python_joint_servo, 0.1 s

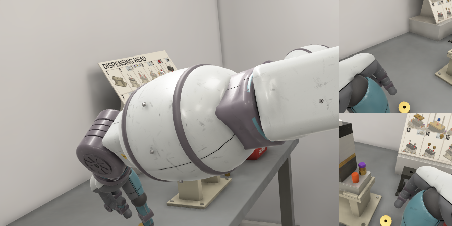R joints 122 29 -90 102 58 -56 81, 795 129 54, -7 40 -92, 99 16 0, 29, tips 21 24 153, 22 92 154, 9 54 92. L joints -23 106 45 82 135 -44 -17, 775 543 53, -7 -40 -91, -98 18 -1, 30, tips 21 -23 153, 22 -92 155, 9 -54 93. Torso joints 279. Camera 199 1113 404, 61 -77 -18, -79 -60 -11
right.servo_j([2.135, 0.498, -1.564, 1.772, 1.008, -0.974, 1.413])
right.gripper.move(0.029)
right.move_thumb(0.021, 0.024, 0.153)
right.move_index(0.022, 0.092, 0.154)
right.move_middle(0.009, 0.054, 0.092)
left.servo_j([-0.393, 1.853, 0.777, 1.435, 2.357, -0.764, -0.296])
left.gripper.move(0.030)
left.move_thumb(0.021, -0.023, 0.153)
left.move_index(0.022, -0.092, 0.155)
left.move_middle(0.009, -0.054, 0.093)
torso.move(0.279)

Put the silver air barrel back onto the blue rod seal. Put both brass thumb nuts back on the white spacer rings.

right.servo_j([2.135, 0.498, -1.564, 1.772, 1.009, -0.973, 1.413])
right.gripper.move(0.030)
right.move_thumb(0.022, 0.023, 0.153)
right.move_index(0.022, 0.093, 0.154)
right.move_middle(0.009, 0.054, 0.093)
left.servo_j([-0.400, 1.854, 0.778, 1.429, 2.364, -0.764, -0.303])
left.move_index(0.022, -0.093, 0.155)
left.move_middle(0.008, -0.054, 0.093)
